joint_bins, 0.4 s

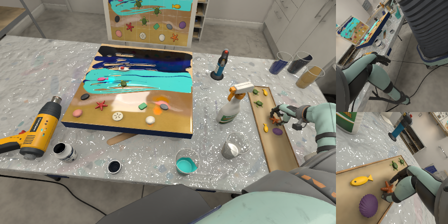R joints -16 35 47 87 82 -77 -14, 248 -646 20, 0 0 -100, 98 -20 0, 21, tips 13 16 104, 13 62 105, 5 36 63. L joints -21 68 22 90 140 -99 -53, 270 517 101, -7 -3 -100, -41 91 0, 81, tips 13 16 100, 18 -95 101, 3 -95 102. Torso joints 255. Base. Head -25 50. Camera 117 -32 609, 49 -27 -83, -42 -91 5

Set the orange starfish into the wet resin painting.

128 128 128 127 127 129 127 37 128 133 128 128 124 128 128 128 128 128 128 128 128 128 128 128 255 128 128 128 128 128 128 128 128 128 128 128 128 128 128 128
